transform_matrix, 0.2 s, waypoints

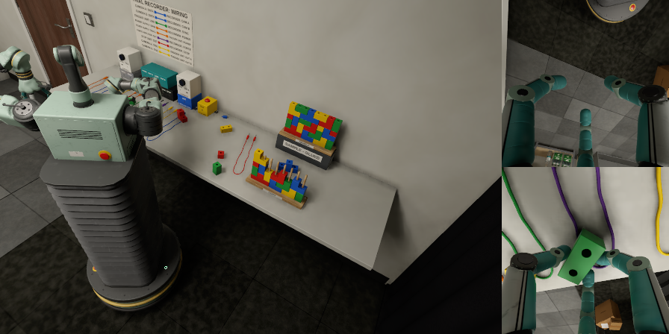R 546 91 25, 5 1 -100, -98 -18 -5, 33, tips 0 -31 146, 16 14 144, -16 15 144. L 325 376 239, 0 0 -100, -94 -34 0, 59, tips 0 38 147, 33 -19 147, -33 -19 147. Base. Camera -913 -508 1069, 72 -10 -69, -5 -99 10
right matrix: 0.177 -0.983 0.052 0.546 -0.984 -0.177 0.009 0.091 0.001 -0.053 -0.999 0.025; gripper: 0.033; thumb: 0.000 -0.031 0.146; index: 0.016 0.014 0.144; middle: -0.016 0.015 0.144
left matrix: 0.342 -0.940 0.002 0.325 -0.940 -0.342 -0.003 0.376 0.004 -0.001 -1.000 0.239; gripper: 0.059; thumb: 0.000 0.038 0.147; index: 0.033 -0.019 0.147; middle: -0.033 -0.019 0.147
base: 0.000 0.000 0.000

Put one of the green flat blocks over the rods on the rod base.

right matrix: 0.134 -0.990 0.051 0.545 -0.991 -0.134 0.006 0.082 0.001 -0.051 -0.999 0.062; gripper: 0.018; thumb: 0.000 -0.018 0.142; index: 0.012 0.008 0.141; middle: -0.012 0.008 0.141
left gripper: 0.060; thumb: 0.000 0.037 0.147; middle: -0.034 -0.019 0.146
